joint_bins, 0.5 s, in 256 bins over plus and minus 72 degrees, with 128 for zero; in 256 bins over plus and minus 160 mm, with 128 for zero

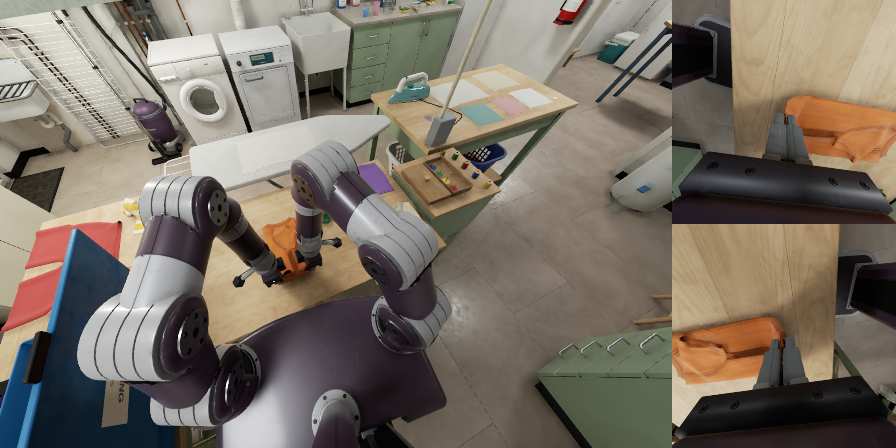R joints -27 30 33 108 29 9 -99, 340 -27 900, 0 8 -100, -99 -12 -1, 7. L joints -18 19 47 108 49 5 -114, 325 89 898, 2 -8 -100, 99 12 1, 4. Torso joints 780. Base. Camera 10 -20 1643, 53 -16 -83, -29 -96 0

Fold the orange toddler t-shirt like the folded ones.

135 134 113 120 113 146 138 22 136 147 89 138 101 138 148 8 128 128 128 128
